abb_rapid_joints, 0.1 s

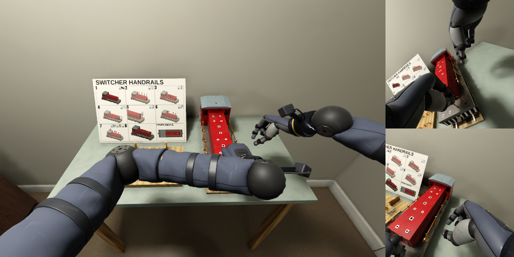R joints 71 71 -71 117 -111 50 -122, 534 -231 977, 5 42 -91, 100 0 5, 4, tips 15 32 125, 16 60 125, 6 43 74, -10 40 66, -21 39 59. L joints 71 -8 -86 102 21 -112 96, 451 -149 939, 24 0 -97, -97 -6 -24, 0, tips 14 -43 124, 17 -51 126, 7 -44 66, -10 -42 59, -21 -41 53. Torso joints 654. Base. Camera 133 -2 1374, 76 -2 -65, -2 -100 0
T_ROB_R: MoveAbsJ [71.2,71.2,-70.5,117.5,-110.5,50.5,-121.7], vmax, fine, tool0;
T_ROB_R: g_MoveTo 4.4;
T_ROB_R: Set_thumb [15.4,32.5,124.9];
T_ROB_R: Set_index [15.8,60.4,125.4];
T_ROB_R: Set_middle [6.5,43.3,74.2];
T_ROB_R: Set_ring [-9.6,39.8,66.4];
T_ROB_R: Set_little [-21.0,39.4,59.4];
T_ROB_L: MoveAbsJ [71.3,-8.4,-85.7,101.5,21.0,-112.3,96.0], vmax, fine, tool0;
T_ROB_L: g_MoveTo 0.0;
T_ROB_L: Set_thumb [14.2,-43.5,124.3];
T_ROB_L: Set_index [17.3,-51.1,125.6];
T_ROB_L: Set_middle [6.5,-44.2,65.8];
T_ROB_L: Set_ring [-9.9,-41.8,58.8];
T_ROB_L: Set_little [-21.2,-40.7,53.1];
Set_torso [654.0];
Set_base [0.0,0.0,0.0];

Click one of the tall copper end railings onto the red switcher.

T_ROB_R: MoveAbsJ [71.3,71.2,-70.5,117.4,-110.4,50.5,-121.8], vmax, fine, tool0;
T_ROB_R: Set_thumb [15.5,32.2,124.1];
T_ROB_R: Set_index [15.3,60.0,125.3];
T_ROB_R: Set_middle [6.4,43.5,73.7];
T_ROB_R: Set_ring [-9.6,39.7,66.5];
T_ROB_R: Set_little [-20.8,39.4,59.5];
T_ROB_L: MoveAbsJ [73.0,-8.3,-86.5,101.4,23.2,-111.8,97.3], vmax, fine, tool0;
T_ROB_L: Set_thumb [15.2,-48.5,122.3];
T_ROB_L: Set_index [17.3,-46.1,123.6];
T_ROB_L: Set_middle [6.5,-44.2,64.8];
T_ROB_L: Set_ring [-9.9,-42.6,58.0];
T_ROB_L: Set_little [-20.5,-39.9,53.3];
